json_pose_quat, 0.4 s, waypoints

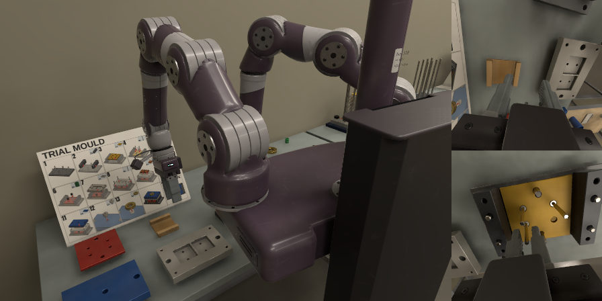R 330 19 78, 0 -1 -100, 17 -99 1, 18. L 395 249 121, -26 -4 -96, -95 -15 27, 45. Base. Camera -378 387 644, 83 -34 -44, -40 -91 -5
{"right": {"position": [0.330, 0.019, 0.078], "rotation": [0.003, 0.996, 0.084, 0.000], "gripper": 0.018}, "left": {"position": [0.395, 0.249, 0.121], "rotation": [0.102, 0.753, -0.645, -0.086], "gripper": 0.045}, "base": [0.000, 0.000, 0.000]}

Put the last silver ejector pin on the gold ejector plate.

{"right": {"position": [0.329, 0.019, 0.082], "rotation": [0.003, 0.996, 0.084, 0.001]}, "left": {"position": [0.394, 0.249, 0.121], "rotation": [0.102, 0.753, -0.645, -0.087]}}
